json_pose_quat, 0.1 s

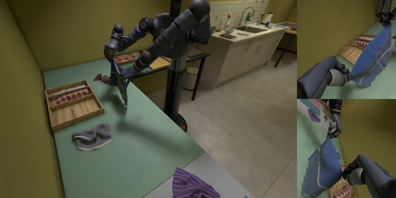R 446 -246 321, 32 -10 -94, 80 55 22, 0, tips 14 45 124, 20 52 126, 4 48 125, -12 47 122, -28 49 110. L 532 -17 255, -5 -22 -97, -76 64 -10, 0, tips 14 -41 125, 21 -51 126, 4 -48 125, -13 -47 121, -28 -49 109. Base. Camera 1059 566 732, -63 -48 -61, -62 78 2
{"right": {"position": [0.446, -0.246, 0.321], "rotation": [0.166, 0.471, 0.866, 0.035], "gripper": 0.000, "thumb": [0.014, 0.045, 0.124], "index": [0.020, 0.052, 0.126], "middle": [0.004, 0.048, 0.125], "ring": [-0.012, 0.047, 0.122], "little": [-0.028, 0.049, 0.110]}, "left": {"position": [0.532, -0.017, 0.255], "rotation": [0.070, 0.414, -0.903, 0.089], "gripper": 0.000, "thumb": [0.014, -0.041, 0.125], "index": [0.021, -0.051, 0.126], "middle": [0.004, -0.048, 0.125], "ring": [-0.013, -0.047, 0.121], "little": [-0.028, -0.049, 0.109]}, "base": [0.000, 0.000, 0.000]}

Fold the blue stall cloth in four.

{"right": {"position": [0.449, -0.251, 0.314], "rotation": [0.149, 0.527, 0.836, 0.040], "thumb": [0.017, 0.063, 0.116], "index": [0.019, 0.037, 0.120], "middle": [0.005, 0.044, 0.122], "ring": [-0.012, 0.048, 0.122]}, "left": {"position": [0.534, -0.016, 0.261], "rotation": [0.040, 0.429, -0.899, 0.083], "thumb": [0.019, -0.069, 0.112], "index": [0.019, -0.034, 0.118], "middle": [0.005, -0.041, 0.121], "ring": [-0.013, -0.048, 0.121], "little": [-0.028, -0.050, 0.109]}}
